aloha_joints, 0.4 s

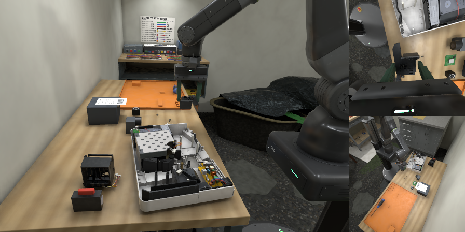R joints 19 33 95 0 52 -111, 461 -208 123, 0 0 -100, 100 2 0, 59. Torso joints 490. Camera 566 523 379, -7 -91 -41, -100 6 5
[0.335, 0.579, 1.651, 0.003, 0.916, -1.931, 0.54, 0.490]

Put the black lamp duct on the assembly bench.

[0.440, 0.679, 1.609, 0.004, 0.851, -2.017, 0.49, 0.490]
